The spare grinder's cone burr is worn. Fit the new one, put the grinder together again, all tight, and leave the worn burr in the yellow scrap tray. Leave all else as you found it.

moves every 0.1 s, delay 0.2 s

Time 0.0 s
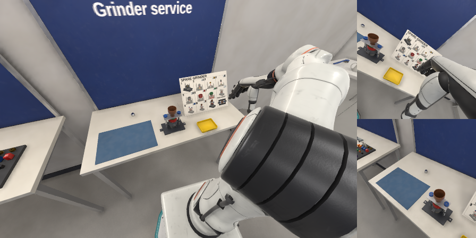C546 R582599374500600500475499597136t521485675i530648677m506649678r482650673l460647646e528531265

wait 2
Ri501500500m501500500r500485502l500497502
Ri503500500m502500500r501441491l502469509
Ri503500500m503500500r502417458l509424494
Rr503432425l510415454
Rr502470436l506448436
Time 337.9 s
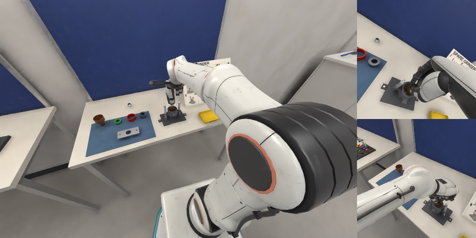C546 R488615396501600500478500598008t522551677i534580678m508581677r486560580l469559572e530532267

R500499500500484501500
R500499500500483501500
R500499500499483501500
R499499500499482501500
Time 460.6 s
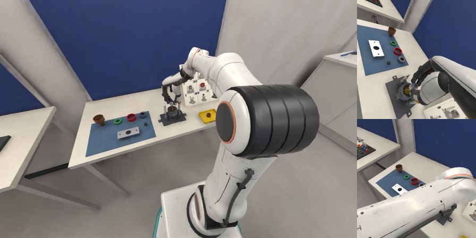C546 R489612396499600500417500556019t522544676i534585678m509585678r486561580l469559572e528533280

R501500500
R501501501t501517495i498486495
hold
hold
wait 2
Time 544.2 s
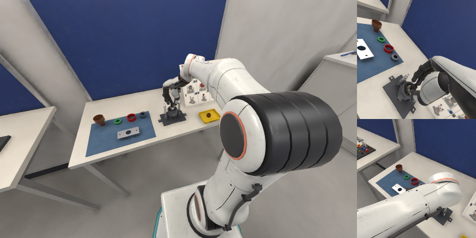C546 R489616396500600501429499570024t521544676i533589678m509589678r486557594l469555584e529532275

R501500499499477500500
R501500499499482500500
R501500499499488501500
hold
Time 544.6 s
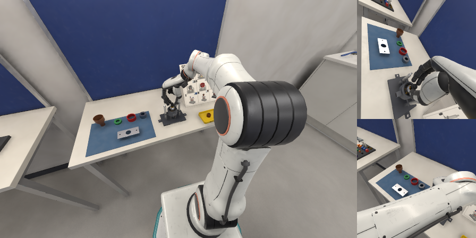C546 R489616396500600501408499540024t521544676i533589678m509589678r486557594l469555584e528534285

R501499499499499500500
hold
hold
Rt500503500i500496500m500495500
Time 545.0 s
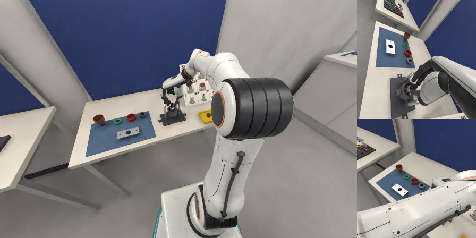C546 R489616396499600501405499530024t521544676i533589678m509589678r486557594l469555584e528535289

hold
Rt500503500i500496500m500495500
Rt500503500i500496500m500495500
Ri500496500m500495500
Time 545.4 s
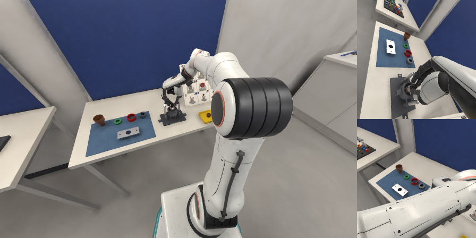C546 R489616396499600500405499530018t521546676i533586678m509585678r486557594l469555584e528535289

Rt500500501i500496500m500500499
R500500499500503500500t500498500i500496500m500501499
R501500499500509500500t500501500i501500500m500498499
R501500498500516500500t501511497i499496498m500493498r500501498l501500498
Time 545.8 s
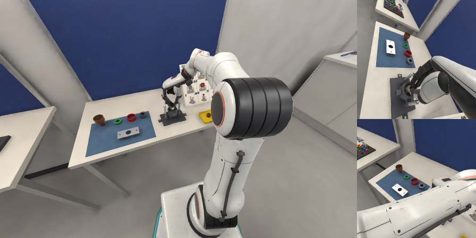C546 R489616396499600500405499531014t521547677i534581678m509583678r486557594l469555584e528535289

R501499498500522500500t502518495i498493497m499490497r500500496l501501496
R500499499500525500500t502523492i498490496m499487494r500500496
R500499499501524500500t503524491i498489496m499486494r500500496l501501496
R500499499501523499500t503525491r500500496l501501497
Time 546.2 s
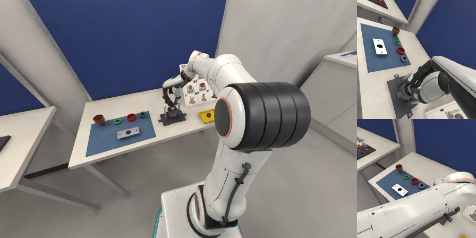C546 R489616396499600499416500554010t521549676i533580677m509582678r486557591l470556582e528533283

R500499499501522499500r500500496l501501497
R500499499501520500500t502524491m499486494r500501496l500501497
R500499499501519500500r500501496l500500497
R500499499501518499500r500501496l500501497
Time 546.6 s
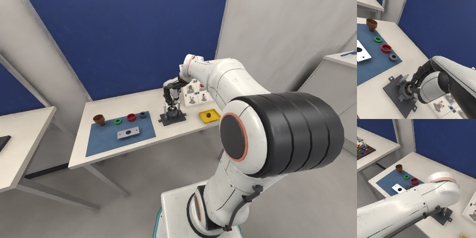C546 R489616396499600499436500577009t521550676i534579677m509581678r486557587l470557578e529532274

R500499499501517499500
R500499499500516499500r499501497l500501498
R500499500500516500500
R500499500500516500500
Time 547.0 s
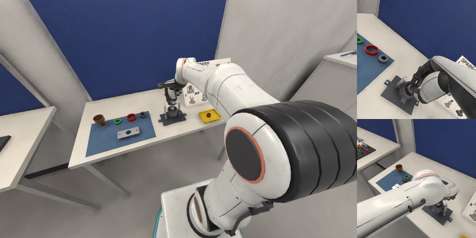C546 R489616396499600500460499592008t521550676i534579677m509581678r486558582l470558574e529532269

R500499499500516499500r500502499l500501499
R500499500500517499500
R501499500500518499500
R501500499500519499500r499502499
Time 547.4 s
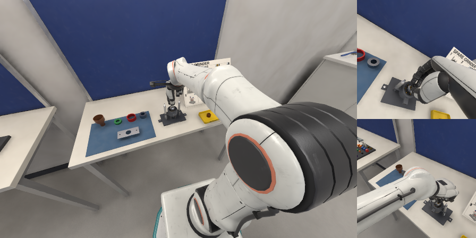C546 R488616396499600500487499599008t521551676i534579677m508581678r486559580l469559573e530532267

R500500499500521499500
R500500499500524500500
R501500500499526500500
R501500500499524499500
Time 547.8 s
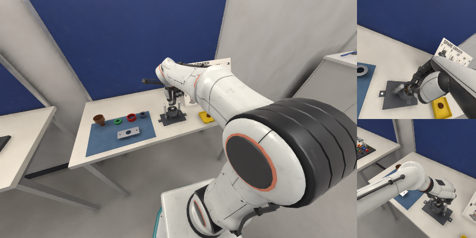C546 R488616396499600501517499598008t521551676i534579677m508581678r485561579l469560572e529532269

R500500500499519499500
R500499499500512499500
R501499499
R501499499499500500500
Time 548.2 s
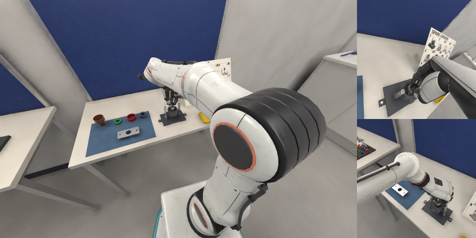C546 R488616396500600501548499588008t521551676i534579677m508581678r485561579l469560572e526532274

Rt502520493i498491496
Rt501515496i498494498m500489495
Rt501508498i499497499m500494498
Rt500501500i500499500m499500500
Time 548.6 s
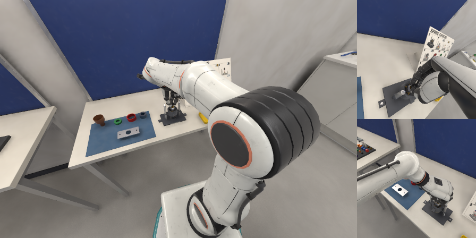C546 R489616396500600501549499587009t521550676i534580677m509581678r485561579l469560572e525532275

R501500499t500500499i500501500m500501500
Rt500499500i500501500m500501500
Rt500499500i500502500m500502500
Rt500498500i500503500m500503500
Rt500495500i500507500m500507499r500498505l501497503
Ri499508500l500498504
Rt500498501i499505501m501503500r500497509l501497508
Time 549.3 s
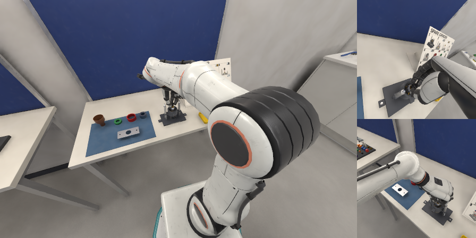C546 R489616396500600501549499587014t521548676i534583678m508584678r485561579l469560572e525532275

Rr500499506l500499505
R500499500500497500500i500499500r500500505
R500499500500492500500r500500503l501500502
R501499499500485500500r500500503l501500502
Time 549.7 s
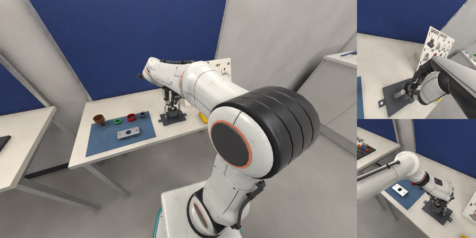C546 R488616396500600501549499587024t521544677i533590678m509589678r486558589l469556580e525532275

R501499499500478501500r500500503l501500502
R501498499500474501500r500499502l500500503
R502498499501474501500
R502498500501477501500r500499501
